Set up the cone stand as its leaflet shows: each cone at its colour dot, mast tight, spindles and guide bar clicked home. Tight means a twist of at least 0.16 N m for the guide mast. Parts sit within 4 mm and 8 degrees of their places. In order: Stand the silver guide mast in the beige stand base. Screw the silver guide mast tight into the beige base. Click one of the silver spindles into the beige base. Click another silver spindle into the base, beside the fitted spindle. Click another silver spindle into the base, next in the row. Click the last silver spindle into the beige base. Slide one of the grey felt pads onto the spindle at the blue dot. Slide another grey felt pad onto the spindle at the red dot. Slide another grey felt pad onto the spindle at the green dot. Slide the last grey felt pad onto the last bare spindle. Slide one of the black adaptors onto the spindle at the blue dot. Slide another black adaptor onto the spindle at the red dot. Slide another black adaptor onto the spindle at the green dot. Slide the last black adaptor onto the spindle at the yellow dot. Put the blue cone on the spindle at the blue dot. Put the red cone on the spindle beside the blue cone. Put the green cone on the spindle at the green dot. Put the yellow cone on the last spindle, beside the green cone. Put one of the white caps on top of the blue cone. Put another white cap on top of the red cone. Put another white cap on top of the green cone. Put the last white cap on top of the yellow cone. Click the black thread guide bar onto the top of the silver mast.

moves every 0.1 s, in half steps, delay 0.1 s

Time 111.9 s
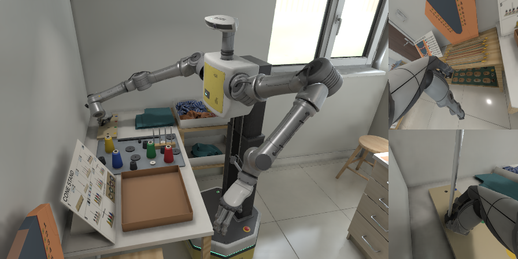C529 R343725676462588527553497585016t515528634i526563637m505559636r489546560e420643664 L535682425500600500566500575104t509510633i525388635m506387635r489387631e605568468

Rt502537486
Rt502537485
Rt502537485
Rt501530490i495476490m500483490
Rt500512497i498491497m501494497
Rt500499500i501500500m499500500
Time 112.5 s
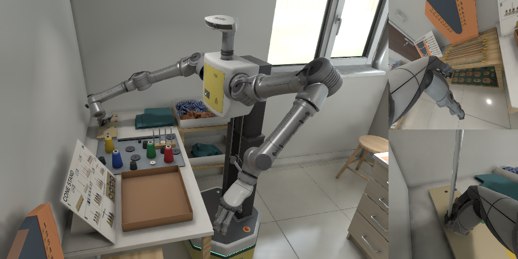C529 R343725677462588527553497585016t515528634i526563637m505559636r489546560e420643664 L535682425500600500566500575104t509510633i525388635m506387635r489387631e605568468

Ri501501500m498501500
Ri500501500m499502500
Rt500500499i499501500
Rt500498499i499502499m499503500
Rt499496500i499508499m500508500r500499503
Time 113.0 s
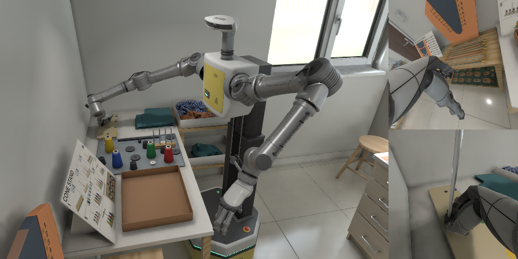C529 R343725677462588527553497585021t514526634i526565638m505560636r489546560e420643664 L535682425500600500566500575104t509510633i525388635m506387635r489387631e605568468

Rt499494500i499510498m500513500r500499506
R502498501t499493501i500512499m501515500r500499506
Rt499493500i500511499m501513500r500499506
Rt499493501i500509500m501511500r500499505
